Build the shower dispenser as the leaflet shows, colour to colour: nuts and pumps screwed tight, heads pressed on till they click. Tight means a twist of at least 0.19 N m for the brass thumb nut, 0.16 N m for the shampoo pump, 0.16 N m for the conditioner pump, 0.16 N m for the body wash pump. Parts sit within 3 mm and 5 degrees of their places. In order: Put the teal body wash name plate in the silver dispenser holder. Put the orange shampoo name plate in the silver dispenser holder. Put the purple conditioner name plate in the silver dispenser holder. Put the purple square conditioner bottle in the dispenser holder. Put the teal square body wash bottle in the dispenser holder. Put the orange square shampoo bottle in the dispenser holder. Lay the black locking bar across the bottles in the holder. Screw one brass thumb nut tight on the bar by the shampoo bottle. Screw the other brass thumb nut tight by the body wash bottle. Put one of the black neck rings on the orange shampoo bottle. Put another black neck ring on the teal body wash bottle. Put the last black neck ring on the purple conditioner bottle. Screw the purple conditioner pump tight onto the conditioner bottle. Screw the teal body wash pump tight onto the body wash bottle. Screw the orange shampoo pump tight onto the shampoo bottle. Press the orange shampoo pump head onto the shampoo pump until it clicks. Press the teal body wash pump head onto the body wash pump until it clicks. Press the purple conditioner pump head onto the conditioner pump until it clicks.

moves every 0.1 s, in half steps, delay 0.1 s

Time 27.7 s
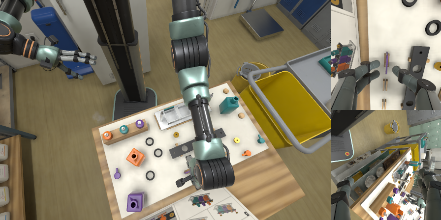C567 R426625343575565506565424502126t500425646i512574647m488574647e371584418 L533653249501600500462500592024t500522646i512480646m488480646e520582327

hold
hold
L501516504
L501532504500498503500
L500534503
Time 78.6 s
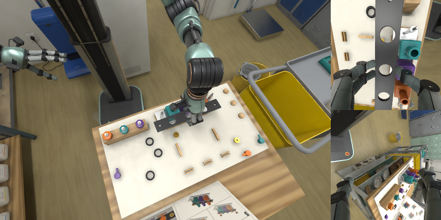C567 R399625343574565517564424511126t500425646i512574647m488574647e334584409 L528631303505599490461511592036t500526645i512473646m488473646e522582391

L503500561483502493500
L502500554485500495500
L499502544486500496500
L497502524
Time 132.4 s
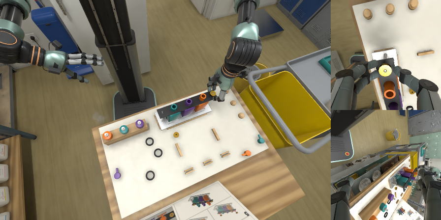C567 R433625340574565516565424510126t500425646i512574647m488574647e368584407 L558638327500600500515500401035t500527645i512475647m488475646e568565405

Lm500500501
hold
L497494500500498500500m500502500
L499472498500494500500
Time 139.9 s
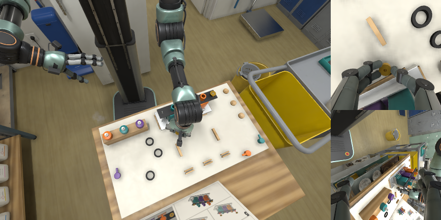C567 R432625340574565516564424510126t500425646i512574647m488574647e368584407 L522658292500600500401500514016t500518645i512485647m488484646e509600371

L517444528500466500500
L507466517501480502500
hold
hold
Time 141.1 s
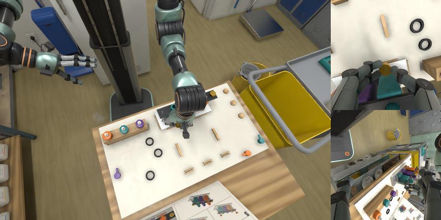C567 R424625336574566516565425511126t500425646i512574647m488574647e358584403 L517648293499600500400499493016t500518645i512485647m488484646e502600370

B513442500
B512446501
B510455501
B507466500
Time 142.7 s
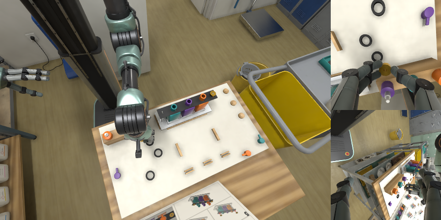C567 R390625322574565517565424511126t500425646i512574647m488574647e326584389 L483648279500600500400500493016t500518645i512485647m488484646e470600357

L515464529500466500500
L527458546500446500500
L536462562500430500500
L541464568500422500500
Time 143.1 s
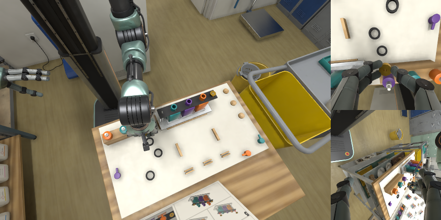C567 R390625322574565517564424510126t500425646i512574647m488574647e326584389 L488641286500600500407500463016t500518645i512485647m488484646e480599365

L542464569500418500500
L541466568500418500500
L537470563500426500500
L525480547500444500500
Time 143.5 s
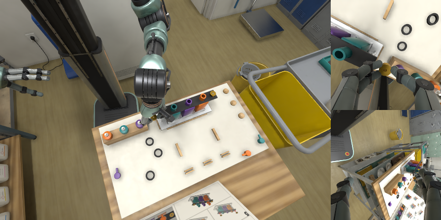C567 R391625323574565517564424511126t500425646i512574647m488574647e326584389 L497634301500600500443500418016t500518645i512485647m488484646e503589380

L516488531501460502500
L508496515501480502500
L501498504500494500500
hold
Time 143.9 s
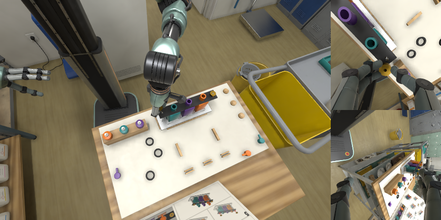C567 R391625323574565517565424511126t500425646i512574647m488574647e326584389 L501632306500600500464500407016t500518645i512485647m488484646e511582385

hold
hold
hold
L510502494502500499500
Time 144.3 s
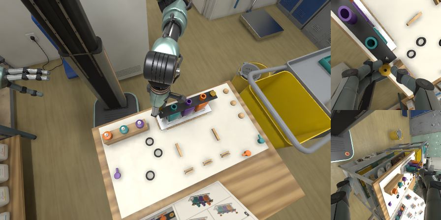C567 R390625322574565517565424511126t500425646i512574647m488574647e326584389 L500632306500600500464500407016t500518645i512485647m488484646e511582385

L519506488
L515506490502500499500
L505504496
L497506500
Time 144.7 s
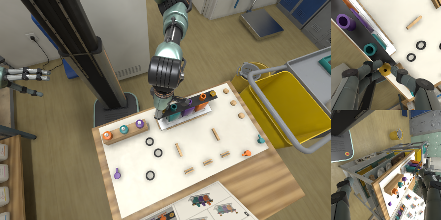C567 R391625322574565517565424511126t500425646i512574647m488574647e326584389 L503633304501600501465501406016t500518645i512485647m488484646e511582383

L498506501
L498508501
L498508501
L498512501
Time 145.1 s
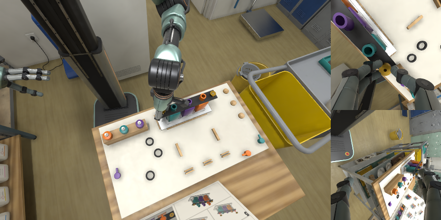C567 R390625323574565517565424511126t500425646i512574647m488574647e326584389 L503635304501600501464501407016t500518645i512485647m488484646e509584383

L498512501
L498506501
hold
hold
L498500501498546501500
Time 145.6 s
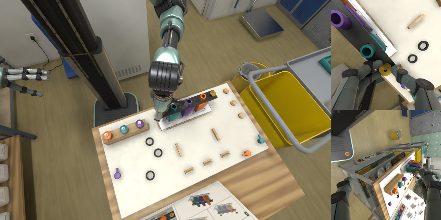C567 R390625322574565517565424511126t500425646i512574647m488574647e326584389 L503637304501600501465501407016t500518645i512485646m488484646e508585383

L497500503498594501500
L497500503498612501500
L497500503501612502500
L497500503501614502500
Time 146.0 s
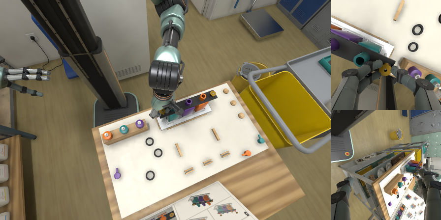C567 R391625322574565517565424511126t500425646i512574647m488574647e326584389 L503637304500600500422500438016t500518645i512485646m488484646e508584384

L497500503500614500500
L495500504500614500500
L497500505500614500500
L498500504500612500500
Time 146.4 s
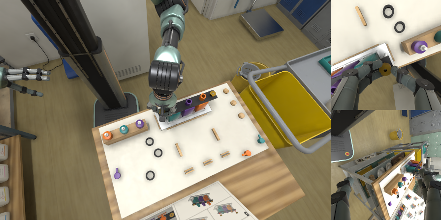C567 R391625322574565517565424511126t500425646i512574647m488574647e326584389 L503637305500600500402500518016t500518645i512485647m488484646e508584384

L498500504500614500500
L500500506500614500500
L500500506501614502500
L500500506501614502500
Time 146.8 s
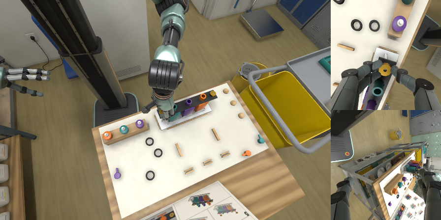C567 R390625322574565517565424510126t500425646i512574647m488574647e326584389 L503637305500600500456501590016t500517645i512485647m488484646e509583384

L501500504500612500500m500510496
L501500504500612500500
L500500503502614499500
L500500503502610499500
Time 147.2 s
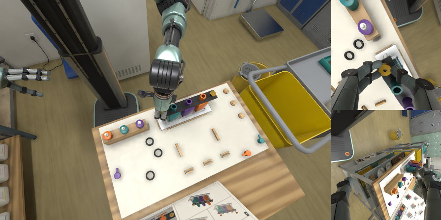C567 R390625322574565517565424510126t500425646i512574647m488574647e326584389 L503637305500600500538500593016t500517645i512485647m488483646e509583384

L501500502500614500500
L501500502500616500500
L501500502500614500500
L501500502500612500500
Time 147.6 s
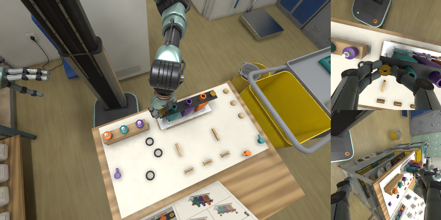C567 R390625322574565517565424511126t500425646i512574647m488574647e326584389 L503637305500600500594500534016t500517645i512485646m488484646e510583384

L501500502500614500500
L500500500500614500500
L500500500499612498500
L500500500499612498500
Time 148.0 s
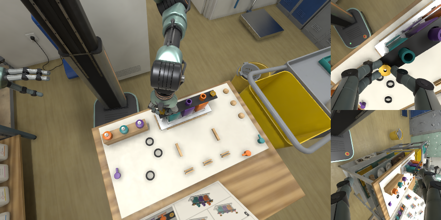C567 R390625322574565517565424511126t500425646i512574647m488574647e326584389 L504637305500600500588500452016t500518645i512485646m488484646e510583384

L500500500500612500500
L500500500500614500500
L498500501500606500500
L498500501499568498500
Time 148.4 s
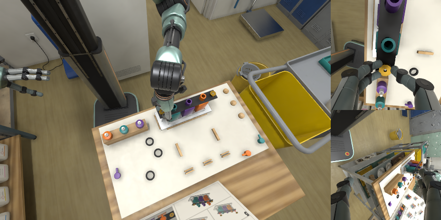C567 R390625322574565517564424511126t500425646i512574647m488574647e326584389 L504637304500600500534500406016t500518645i512485646m488484646e509583384

hold
L498500501500504500500
hold
hold
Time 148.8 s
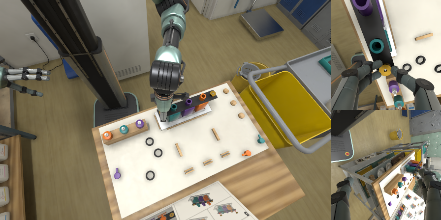C567 R390625322574565517565424511126t500425646i512574647m488574647e326584389 L503637304500600500505500400016t500518645i512485646m488484646e509584383

Lt500491497i500507498m500507498
Lt500497499i500503499m500502499
L500500500500498500500t500501500i500499500m500499500
L500500500500490500500t500502500i500498500m500498500
L498496501500454500500t500503500i500497500m500497500
L498492501500412500500
